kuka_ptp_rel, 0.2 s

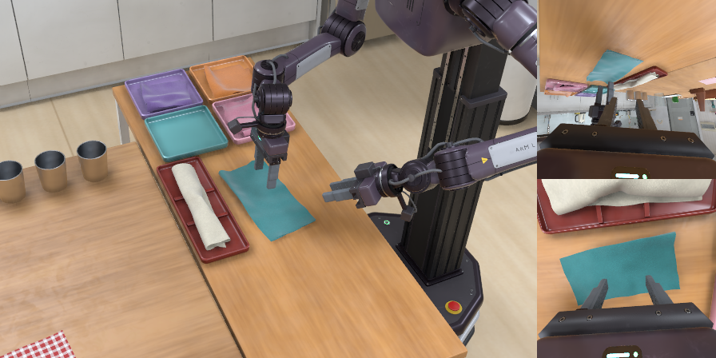R joints 10 -3 -24 85 -52 -88 -101, 444 -1 61, 10 5 -99, -3 -100 -5, 67. L joints -44 53 3 122 -22 1 22, 375 196 146, 59 -61 -53, 77 63 13, 33. Torso joints 790. Base. Camera 1067 1300 1339, -33 -67 -67, -91 42 3

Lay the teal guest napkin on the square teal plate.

R: PTP_REL {A1 4.46, A2 -0.04, A3 -3.83, A4 -6.95, A5 0.42, A6 1.99, A7 -1.82}
L: PTP_REL {A1 -0.97, A2 -0.97, A3 2.00, A4 -2.08, A5 -0.65, A6 6.72, A7 2.89}
